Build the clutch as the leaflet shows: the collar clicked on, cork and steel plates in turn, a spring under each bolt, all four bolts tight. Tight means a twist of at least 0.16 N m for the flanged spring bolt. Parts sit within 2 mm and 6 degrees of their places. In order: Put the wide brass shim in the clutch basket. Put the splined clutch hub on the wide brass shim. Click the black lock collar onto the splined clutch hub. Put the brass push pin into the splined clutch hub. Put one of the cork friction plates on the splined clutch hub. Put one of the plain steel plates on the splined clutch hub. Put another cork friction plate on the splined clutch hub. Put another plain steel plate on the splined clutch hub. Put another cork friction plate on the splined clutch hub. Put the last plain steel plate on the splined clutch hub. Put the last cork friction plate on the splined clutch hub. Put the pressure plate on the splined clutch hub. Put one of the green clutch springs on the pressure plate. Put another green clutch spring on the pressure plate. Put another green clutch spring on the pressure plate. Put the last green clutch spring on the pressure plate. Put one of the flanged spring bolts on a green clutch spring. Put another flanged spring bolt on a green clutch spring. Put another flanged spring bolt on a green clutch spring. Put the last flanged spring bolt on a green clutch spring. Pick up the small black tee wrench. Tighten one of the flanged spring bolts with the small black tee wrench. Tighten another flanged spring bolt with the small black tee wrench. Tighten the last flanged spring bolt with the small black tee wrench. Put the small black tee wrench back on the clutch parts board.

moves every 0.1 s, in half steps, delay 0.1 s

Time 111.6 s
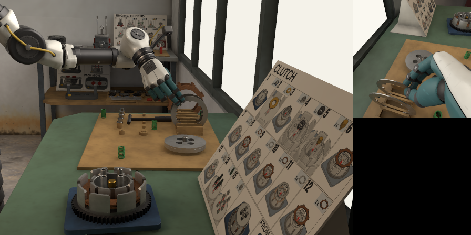C516 R500567536561579503506500400000t515540624i524553625m506553625r490540565l479540558e394532531

Rt502517493i498493497m499491495r500500497
Ri498493497r500500497l501501498
Rl500500498
Rr500500497l500500498
R498494503
R498486503r500501497l500501498
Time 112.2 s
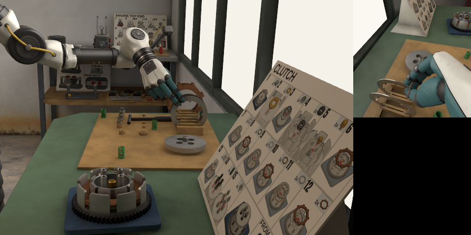C516 R500567536561579503506500400000t515541624i523552625m506552625r491540559l479540554e394531532

R499476502
R497462500
R497452500r499501498l500501498
R497450495496494505500
R497452485493488512500
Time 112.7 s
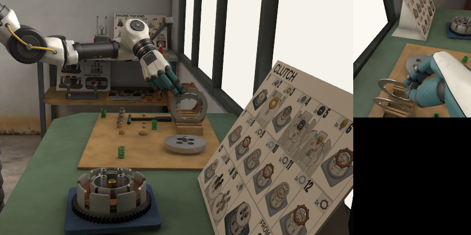C516 R500558536560580504508499400000t515541624i523552625m506552625r490541556l478541551e395531532

R496462473487480520500r500502499
R495470465480472525500
R491478460476466530500
R491480457474462533500
R489482456475460534500
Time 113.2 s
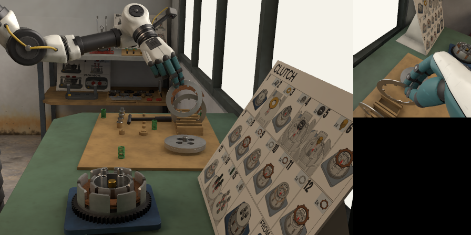C516 R498552527539592502534487407000t515541624i523553625m506552625r490543556l478542551e396532525

R488484454475460534500
R486486453475460531500
R485486452475458531500
R483488451475458531500
R484488449475456531500
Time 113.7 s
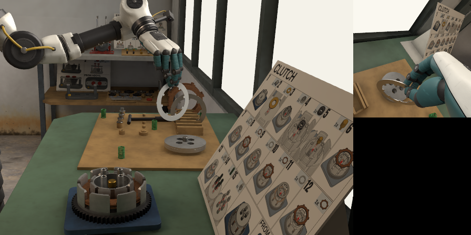C516 R494550514511599490569485429000t515541624i523553625m506552625r490543556l478542551e398534515

R484488449476456530500
R481488447478458531500
R481488444478458531500
R482488439478456531500
R480490438478456531500
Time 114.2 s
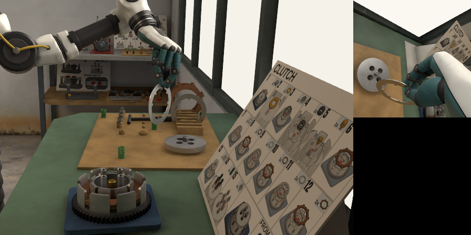C516 R489548499492595471593497464000t515541624i523553625m506552625r490543556l478542551e399534501

R477492436479456532500
R477494433479458532500
R475496432479458532500
R474498433479458532500
R472500432479458532500t501516494i498492497m500491496
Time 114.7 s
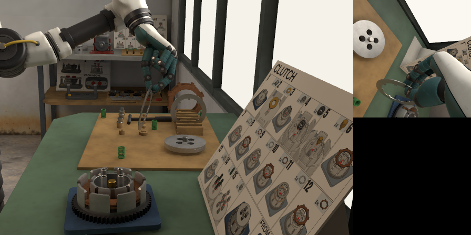C516 R483547480481584449598522499000t515541624i523553625m506552625r490543556l478542551e399531484

R471502434478458534500
R473504435478458534500
R472506439478458534500
R473508440478458534500
R474508443478458531500
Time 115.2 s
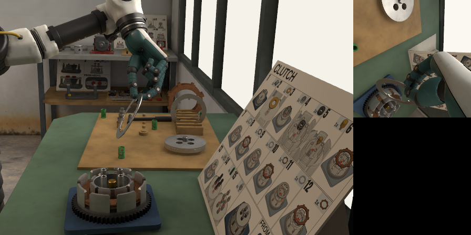C516 R476549463482566427581552527000t515541624i523552625m507552625r490543556l478542551e395527469

R475508444478458531500
R475508447479458532500
R477510449479458532500
R479512450479458532500
R479512453479458532500
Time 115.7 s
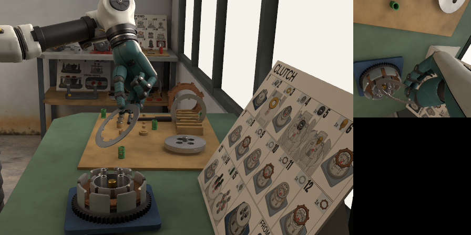C516 R471552448497547412549578540000t515540624i523552625m507552625r490543556l478542551e390522457

R481512457479458532500
R482514458479458532500
R484518459479458532500
R486520460482460532500
R486522466485466529500
